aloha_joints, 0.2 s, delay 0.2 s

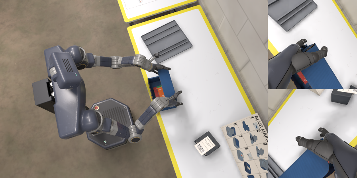R joints 26 47 -32 95 34 -99 106, 585 -140 1026, 32 77 -55, 43 -63 -64, 70, tips 77 58 99, 27 144 96, 4 142 112, -15 122 116, -31 106 101. L joints 1 48 -32 92 19 -98 125, 577 -10 1022, 37 -75 -54, -39 -66 64, 66, tips 75 -62 97, 27 -143 97, 4 -142 112, -13 -125 112, -30 -108 99. Torso joints 583. Base. Camera 351 -514 2353, 0 34 -94, 95 -30 -10
[0.026, 0.840, -0.558, 1.613, 0.334, -1.713, 2.190, 0.68, 0.075, -0.062, 0.097, 0.027, -0.143, 0.097, 0.004, -0.142, 0.112, -0.013, -0.125, 0.112, -0.030, -0.108, 0.099, 0.446, 0.828, -0.553, 1.665, 0.600, -1.726, 1.854, 0.73, 0.077, 0.058, 0.099, 0.027, 0.144, 0.096, 0.004, 0.142, 0.112, -0.015, 0.122, 0.116, -0.031, 0.106, 0.101, 0.583, 0.000, 0.000, 0.000]

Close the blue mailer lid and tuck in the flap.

[0.053, 0.797, -0.565, 1.612, 0.326, -1.648, 2.143, 0.70, 0.073, -0.061, 0.099, 0.027, -0.143, 0.097, 0.004, -0.142, 0.112, -0.019, -0.117, 0.119, -0.031, -0.108, 0.100, 0.443, 0.756, -0.577, 1.704, 0.541, -1.669, 1.872, 0.70, 0.078, 0.060, 0.097, 0.027, 0.143, 0.096, 0.004, 0.142, 0.112, -0.013, 0.120, 0.116, -0.031, 0.106, 0.101, 0.583, 0.000, 0.000, 0.000]
